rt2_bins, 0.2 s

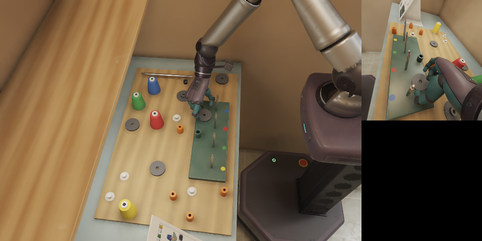R 456 -56 852, -27 16 -95, 50 86 0, 38, tips 15 10 114, 15 83 114, 6 44 74, -10 40 66, -21 39 60. Base. Camera 420 578 1758, 11 -54 -83, -99 -13 -5

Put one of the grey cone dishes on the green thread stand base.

0 128 128 115 129 126 130 154 128 128 128 128 128 128 128 128 128 128 128 128 128 128 128 128 128 128
